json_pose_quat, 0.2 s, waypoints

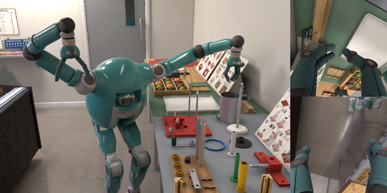R 288 -350 307, 0 0 -100, 0 100 0, 126, tips 0 -75 146, 12 74 147, -12 74 147. L 395 584 176, -14 2 -99, -16 -99 0, 16, tips 0 17 146, 12 -15 146, -12 -16 147. Base. Camera 1534 -638 629, -83 45 -33, 48 87 -2
{"right": {"position": [0.288, -0.350, 0.307], "rotation": [0.000, 0.000, 1.000, 0.000], "gripper": 0.126, "thumb": [0.000, -0.075, 0.146], "index": [0.012, 0.074, 0.147], "middle": [-0.012, 0.074, 0.147]}, "left": {"position": [0.395, 0.584, 0.176], "rotation": [0.005, -0.994, 0.079, 0.072], "gripper": 0.016, "thumb": [0.000, 0.017, 0.146], "index": [0.012, -0.015, 0.146], "middle": [-0.012, -0.016, 0.147]}, "base": [0.000, 0.000, 0.000]}

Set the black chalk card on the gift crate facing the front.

{"left": {"position": [0.394, 0.593, 0.176], "rotation": [0.008, -0.992, 0.098, 0.076], "thumb": [0.000, 0.016, 0.146], "index": [0.012, -0.016, 0.146]}}
